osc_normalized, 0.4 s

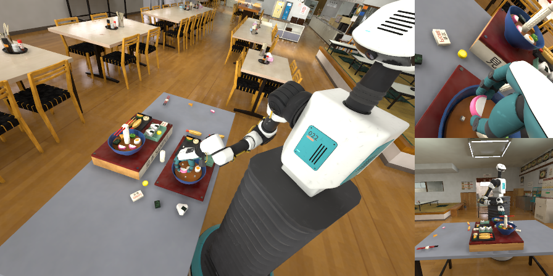R 269 -357 885, 1 -1 -100, 74 -68 1, 31, tips 14 23 124, 24 68 125, 6 71 125, -10 43 56, -22 42 51. Base. Camera 575 161 1602, -47 -61 -64, -86 49 17

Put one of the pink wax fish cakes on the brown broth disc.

[-0.053, 0.042, -0.150, 0.004, -0.006, -0.056, 0.66, 0.000, 0.000, 0.000, 0.000, 0.000, 0.000, 0.000, 0.000, 0.000, 0.000, 0.000, 0.000, 0.000, 0.000, 0.000, 0.000, 0.000, 0.000]
